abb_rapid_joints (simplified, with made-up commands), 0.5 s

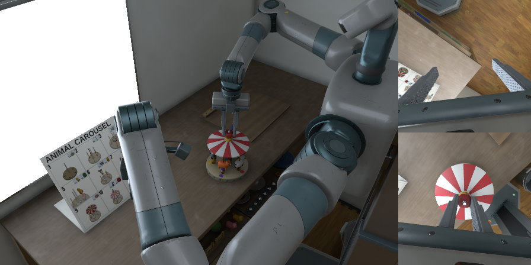R joints 95 30 -105 126 -94 77 161, 459 -95 947, 0 0 -100, -91 -42 0, 28. L joints 107 86 -80 125 107 -111 76, 384 481 1154, 0 0 -100, -55 83 0, 128. Torso joints 742. Base. Camera 19 877 1818, 39 -67 -63, -86 -50 -1
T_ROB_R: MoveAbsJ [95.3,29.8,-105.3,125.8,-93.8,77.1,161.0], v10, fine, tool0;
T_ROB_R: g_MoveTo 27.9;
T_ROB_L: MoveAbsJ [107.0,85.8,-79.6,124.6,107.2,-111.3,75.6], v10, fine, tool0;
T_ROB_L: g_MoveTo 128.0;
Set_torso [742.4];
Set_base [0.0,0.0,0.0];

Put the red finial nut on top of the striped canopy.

T_ROB_R: MoveAbsJ [95.3,29.8,-105.3,125.6,-93.6,77.2,160.9], v10, fine, tool0;
T_ROB_R: g_MoveTo 43.9;
T_ROB_L: MoveAbsJ [107.1,85.9,-79.6,124.6,107.2,-111.3,75.6], v10, fine, tool0;
Set_base [0.2,-0.1,0.0];
